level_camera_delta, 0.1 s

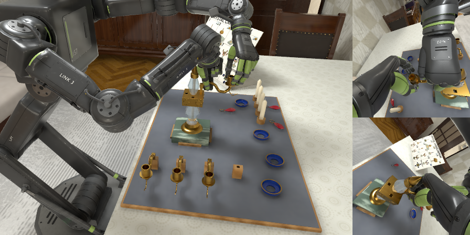R 107 409 816, 17 98 3, 10 -5 99, 0, tips 14 47 122, 22 53 125, 3 47 123, -10 43 56, -22 42 51. L 183 373 812, -23 97 -8, -31 0 95, 37, tips 15 -21 124, 24 -73 126, 7 -72 125, -10 -40 66, -22 -39 59. Base. Camera 616, 1 54 84, 100 -1 0

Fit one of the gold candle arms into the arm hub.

R499498501500500500500t504519490i498485494m502494496r500499500l501499501 L497499501500500500501t500501500i500500500m500500500r500500500l500500499
